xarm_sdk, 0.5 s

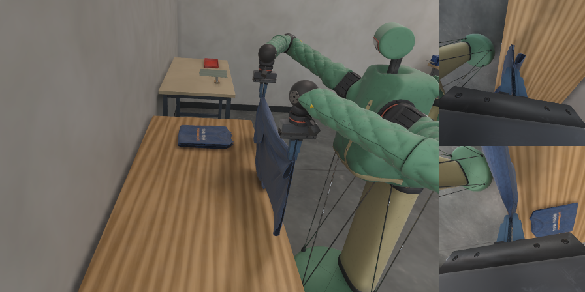R 519 -268 431, -1 0 -100, 100 -1 -1, 5. L 524 339 431, -1 0 -100, 100 -2 -1, 4. Base. Camera 835 1176 910, -7 -88 -47, -100 5 6
right.set_servo_cartesian([519.1, -267.8, 430.9, -179.4, 0.2, 89.2])
right.set_gripper_position(38)
left.set_servo_cartesian([523.8, 338.6, 431.0, -179.3, -0.1, 89.0])
left.set_gripper_position(34)
base.move(0.0, 0.0, 0.0)

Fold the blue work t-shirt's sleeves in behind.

right.set_servo_cartesian([580.8, -269.0, 362.0, -177.5, 0.0, 89.4])
right.set_gripper_position(0)
left.set_servo_cartesian([585.6, 338.3, 362.0, -177.3, -0.3, 89.1])
left.set_gripper_position(0)
base.move(0.0, 0.1, 0.0)
